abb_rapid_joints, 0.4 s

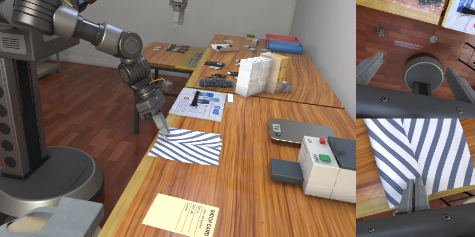R joints 103 40 -123 89 -47 -13 142, 681 -351 779, 50 -3 -87, -7 -100 -1, 2. L joints 128 19 -121 76 -84 39 139, 585 240 1012, 0 0 -100, 0 -100 0, 110. Torso joints 580. Camera 864 -1199 1237, -15 89 -43, 98 20 7
T_ROB_R: MoveAbsJ [103.3,39.5,-122.9,88.7,-47.2,-13.1,142.0], vmax, fine, tool0;
T_ROB_R: g_MoveTo 1.8;
T_ROB_L: MoveAbsJ [128.5,18.8,-121.4,76.0,-83.6,39.0,139.1], vmax, fine, tool0;
T_ROB_L: g_MoveTo 110.0;
Set_torso [580.1];

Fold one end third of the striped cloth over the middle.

T_ROB_R: MoveAbsJ [101.7,38.8,-120.6,88.6,-50.3,-15.5,146.3], vmax, fine, tool0;
T_ROB_R: g_MoveTo 14.1;
T_ROB_L: MoveAbsJ [128.4,18.8,-121.3,76.0,-83.6,38.9,139.2], vmax, fine, tool0;
